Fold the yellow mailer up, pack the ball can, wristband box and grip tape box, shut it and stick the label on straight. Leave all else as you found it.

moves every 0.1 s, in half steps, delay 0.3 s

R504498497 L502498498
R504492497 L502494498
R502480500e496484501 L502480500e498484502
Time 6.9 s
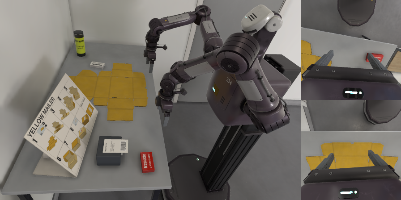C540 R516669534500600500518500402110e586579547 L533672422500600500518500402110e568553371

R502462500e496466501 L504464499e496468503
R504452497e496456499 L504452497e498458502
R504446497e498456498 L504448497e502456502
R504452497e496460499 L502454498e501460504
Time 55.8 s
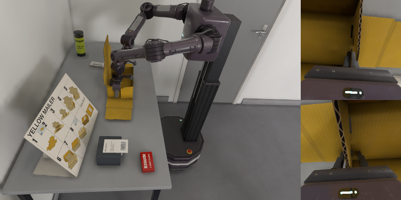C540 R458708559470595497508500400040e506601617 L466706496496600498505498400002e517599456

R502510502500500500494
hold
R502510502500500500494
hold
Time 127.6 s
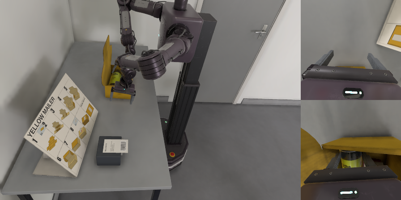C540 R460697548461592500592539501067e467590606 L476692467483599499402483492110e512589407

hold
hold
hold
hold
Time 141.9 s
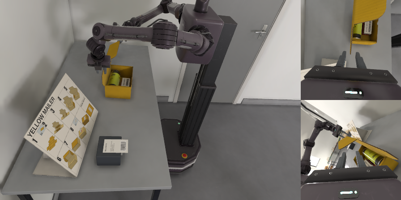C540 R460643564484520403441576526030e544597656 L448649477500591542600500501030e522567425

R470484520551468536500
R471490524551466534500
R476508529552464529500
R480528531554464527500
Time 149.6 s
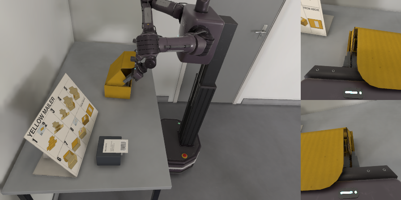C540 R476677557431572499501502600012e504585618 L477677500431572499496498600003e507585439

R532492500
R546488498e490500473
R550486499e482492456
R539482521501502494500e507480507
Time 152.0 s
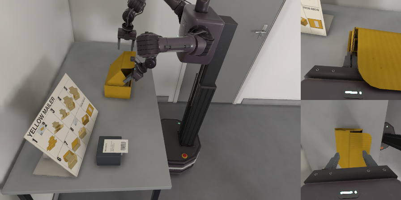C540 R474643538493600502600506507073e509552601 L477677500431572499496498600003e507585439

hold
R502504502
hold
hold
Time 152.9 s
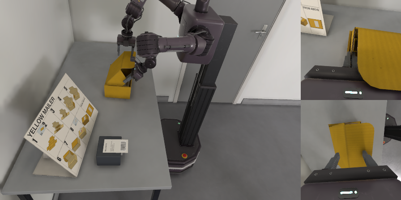C540 R475651535495600500600505501073e506558600 L477677500431573499496498600003e507585439

hold
R504502501 L510496501
R504508501 L527492503
R504512501 L543488502
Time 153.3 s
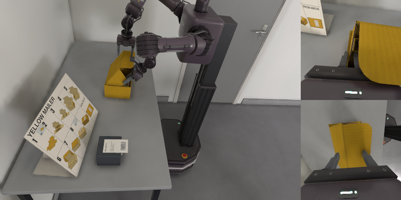C540 R475651535495600500600505501073e506558600 L477678499432573499496498600019e507585439

R504514501 L551486503e488498528
R506516501e495508495 L545484492500500498500e496480515
R508520501 L529480458498500486500
R508522501 L516476425499498476512
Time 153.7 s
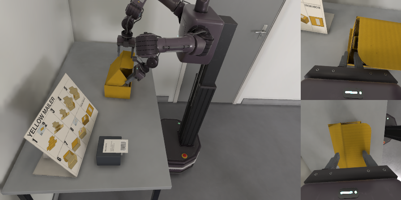C540 R475653535495600500600505501073e506558600 L482677499432573499496498600019e506586441

R506524497501500506500 L507474414505496473500
R506536497501500510491 L503482413508494471500
R500538500499500510500 L485500415520482471500
R492538503499500508500 L461522416535468471500
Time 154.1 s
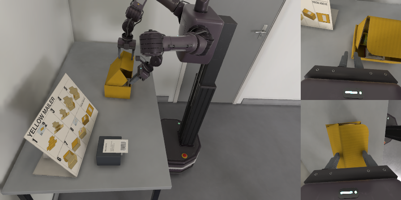C540 R476657535495600499600505501073e505560600 L489672491439579498495499600019e514580429

R490536503500500518500 L449532416545466476500
R495532505500500534494 L449530416550468483500e608548460
R504526503500500542500e498500484 L458524413556470493500
R508524503500500542500 L466518412557470503500
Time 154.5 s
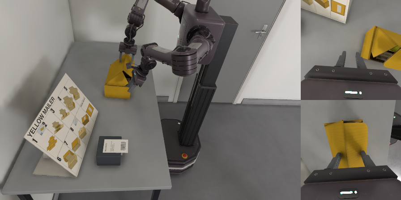C540 R476664534488599500599512501064e503564599 L485673471458591505479485597031e544583405

R510526503499500540500 L476510408554468513500
R510530503501500536500 L483506403551468521500
R510530503500500532500 L487500399548466528500
R508530503500500528522 L492496394542466531500e542496500
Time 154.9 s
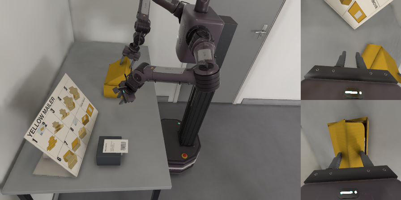C540 R476671535461592499592539501058e502565596 L475679452459585533457450575031e567592399

R514526502499500506500 L498496391536468531500e512492498
R523518503499500478500 L502498395532474528500e484496498
R525516503499500464500 L505498433521486519500e475502497
R521514503501500462500 L503496479e482502498
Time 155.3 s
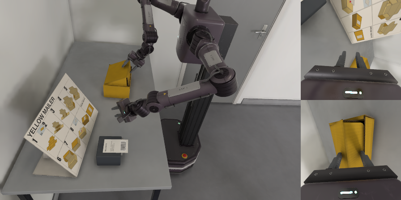C540 R478677535439579499579561501059e500570585 L472679429434560546455420540031e582594399

R518516502501498462500
R516518502499500462500
R512518502499500464500
R508520503500500468500
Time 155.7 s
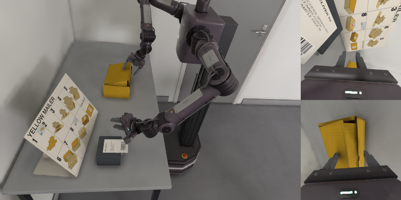C540 R482681535457590499590543501081e500571592 L472679413422542546464409521031e580593399

R506516501499500480500e497510496
hold
L502498502
hold
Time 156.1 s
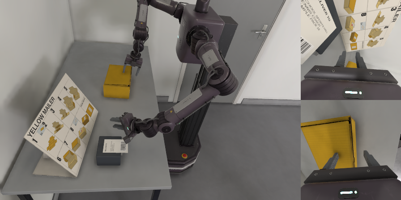C540 R484685535483599499599517501081e499575596 L472679413422542546464409521031e579593399

hold
hold
hold
hold
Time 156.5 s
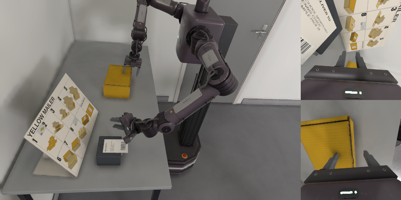C540 R484686535486599499599514501080e499574596 L472679413422542546464409521031e579593399

R501500504 L501496504
hold
R501500504
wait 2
R498474502
R495450505500500500460
R481448521500502498460
R463460541500502498460
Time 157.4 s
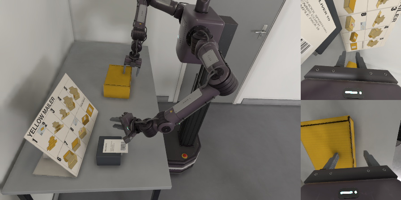C540 R484686535486599499599514502080e499574596 L472679413422542546464409521031e579593399

R444474564497502496500 L503498504
R432484580496504497500e520492558
R427486586494504499460e521494556
R427484586492504501460e521498550
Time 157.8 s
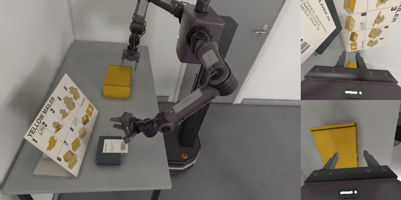C540 R479676539487599499599513500080e502569602 L472679413422542546464409521031e579593399

R429484586492504501460
R429484586492504503500e518520548
R429484586491504505500e516534548
R429484588491504505500e518534546
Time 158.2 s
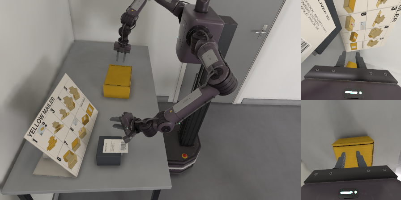C540 R463673557488599495599511497026e507568616 L472679414422542546464409521031e579593399

R431484590491504507500e514522530
R436486583491502507500e511510519
R462488551495502505500
R490494517498502502500
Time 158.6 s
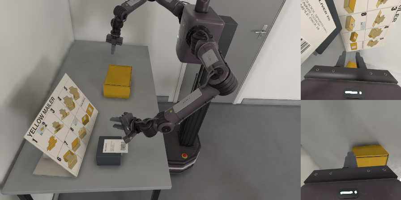C540 R446670576486598489599514493000e511573627 L472679413422542546464409521031e579593399

hold
hold
hold
hold
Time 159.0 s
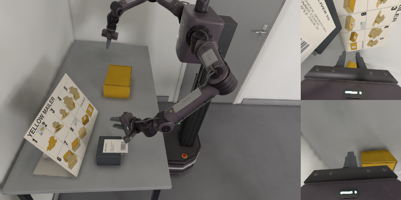C540 R437668588482597484598516491000e513574630 L472679414422542546464409521031e579593399

B498503501
R502500502 B491513505
B481525510
B473535513
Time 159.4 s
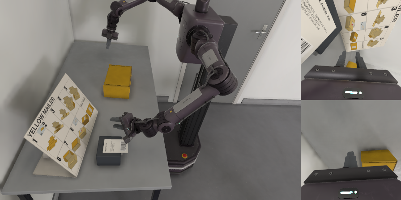C540 R437668587482597485598517491000e513574630 L472679413422542546464409521031e579593399

B468541516
B468542516
B472536514
B480527510
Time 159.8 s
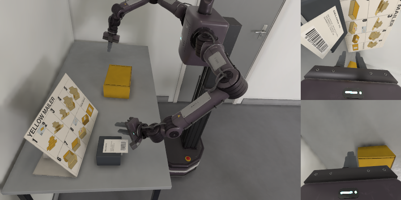C540 R443668575483597484598516494000e519574619 L482679402421542544463409521031e591593389

B489514506
hold
hold
hold
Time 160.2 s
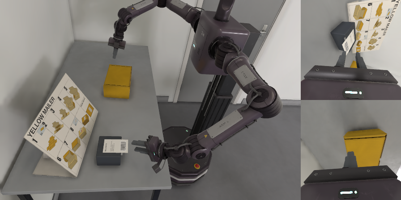C540 R455667550483597484598517498000e527574599 L502680379419542540463409518031e609593373

hold
hold
hold
hold
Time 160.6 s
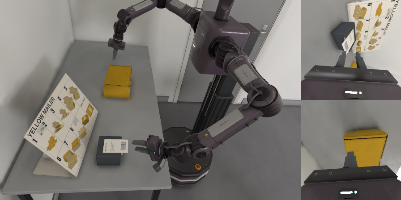C540 R454669552484597483599516498000e528574599 L501679381419542540462409519031e610593373

hold
hold
hold
L498510500506500511500
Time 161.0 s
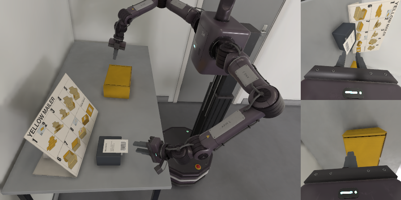C540 R455667550483597483599517498000e528574599 L502679379419542540462409518031e610593373

L496524499511500523500
L494528501512500527500e396548504
L493524505514500526500e407578514
L495526509514500528500
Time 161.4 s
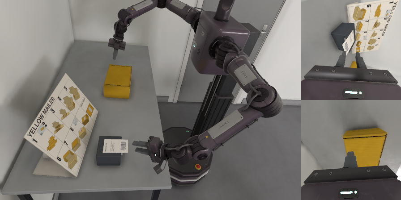C540 R455668551483597483599517498000e528574599 L502680379417539540465408517031e607594372

L494524513514502530500
L492520515513502524500
L484514518e490564530
L472504518503498504500e498522512
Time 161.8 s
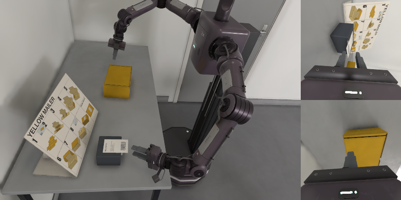C540 R454668550483597483599517498000e528574599 L500687379412518543484402508031e587609375

L468500518e495510507
L474502516500500500470e495506507
L489500510
hold
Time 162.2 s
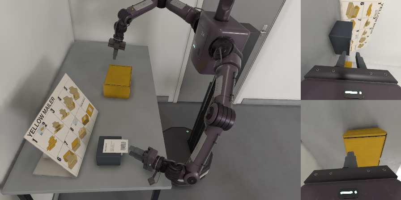C540 R455668550483597483599517498000e528574599 L495690382411505545495400502031e583624381

hold
hold
hold
hold
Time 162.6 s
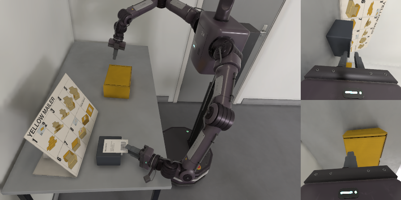C540 R455668551483597483599517498000e528574599 L492691384411505545495400502015e583625382

hold
R501498494 L516488496498498500500
R502496486498500500500 L529474492e527468478
R502496488 L535452489e542448470
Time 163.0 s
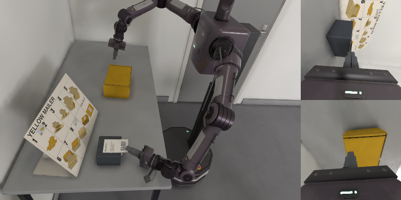C540 R455668551483597483599517498000e528574599 L492691384411505545495400502000e583625382

L532438498e538438469
L515442524503502504500e528450480
L495456557505504507500e515474492
L479470585507504509500e496492499
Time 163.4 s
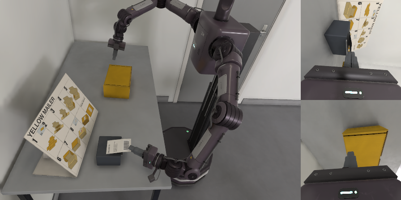C540 R455667548483597483599517498000e527574598 L497685382410505544495400503000e589617377

L470480607509504509500e482508504
L469482615509502507500e476510505
L473484615509502505500
L473486615510502501500
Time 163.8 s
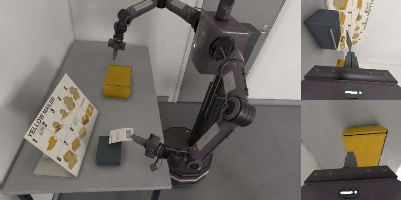C540 R455667548483597483599517498000e527574598 L496676393411500545500400499000e592610374

L473488617510502497500
L475490616505502495500
L475490614503502496500
L475490614503502494500
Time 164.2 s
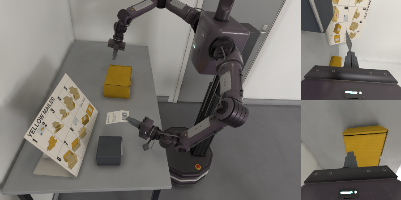C540 R454667548483597483599517498000e527574598 L489672419412493547503400492000e587612376

L475488616501502494500e453520522
L475484616499502494500
L477484614497502494500
L479482614495502495500
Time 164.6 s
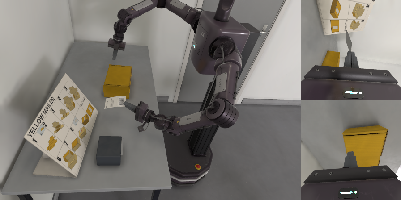C540 R454667548483597483599517498000e527574598 L482671444412495547499401488000e581617379

L479480616493502495500e443522540
L481484615493502495500e440522546
L483486615493502495500e443524554
L485492615491502493500e445524560
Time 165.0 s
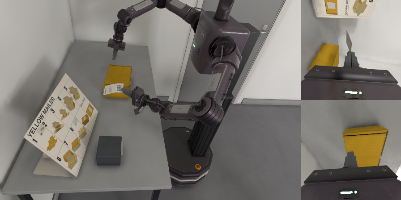C540 R454667548483597483599517498000e527574598 L476667470413500549495401490000e570623385

L487494617491502491500e444524566
L491502616492502489500e447526574
L495508616492500489500e452524581
L497510613492498487500e457524590
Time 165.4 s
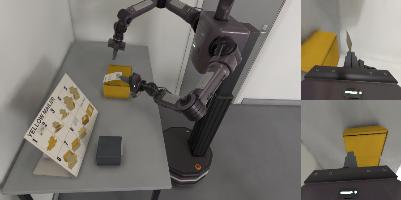C540 R454667548483597483599517498000e527574598 L472665496414506550490401495000e557628397

L502510607494496487500e467522589
L504506564497498492500
L504500518
hold
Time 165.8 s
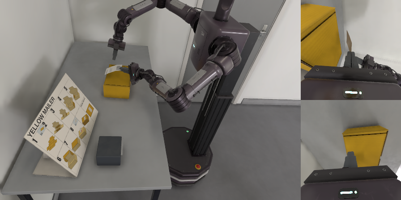C540 R454667548483597482599517498000e527574598 L469666522415517549481402502000e546634415

hold
hold
hold
R504498499
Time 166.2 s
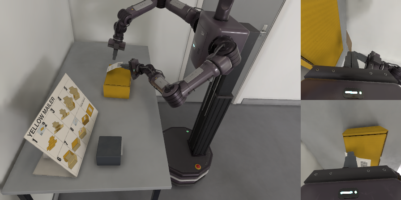C540 R454667549483597482599517498000e527574598 L469667530415521548478402503000e544636422

L501500496
hold
hold
hold
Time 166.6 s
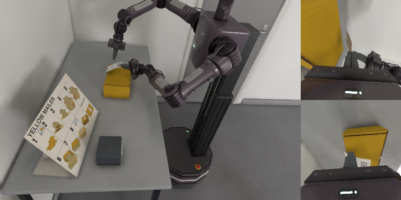C540 R455667549483597482599517498000e527574598 L469667530415521548478402503000e544636422

L504498499
R504504485 L510506499
R507516461 L520520499
R508524451 L524526499
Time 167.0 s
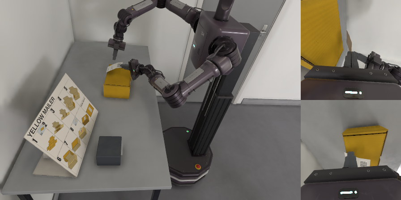C540 R455667548483597482599517498000e527574598 L469667530415521548478402503000e544636422

R504524457502498502500 L520526497
R502522469 L518524498
R503522473 L518522500
R503522475 L518520502
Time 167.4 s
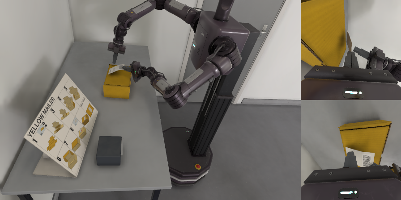C540 R455671541483597483599517498000e525576595 L473672530415520548478402503000e546638423

R503522475 L518522500
R504524481 L514518498
R505532489 L508506497
R502530498
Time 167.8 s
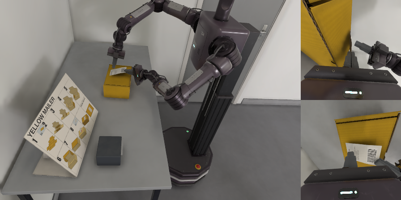C540 R455677535483597483598517499000e522579590 L476677530415520548478402503000e547640424

R502522500
R502512500
R504510499
R504510499e494506489
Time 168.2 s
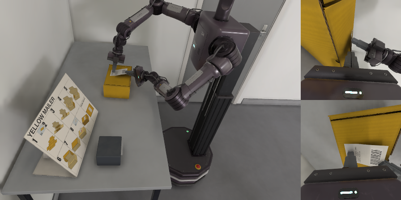C540 R455683533483597483598517499000e521583588 L477679530415520548478402503000e548641424

Re497500492
hold
hold
hold
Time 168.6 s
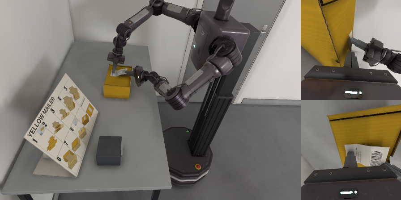C540 R455684533482597483598518499000e520583588 L477679530415521548478402503000e548641424

L504498499500500502512
hold
hold
hold
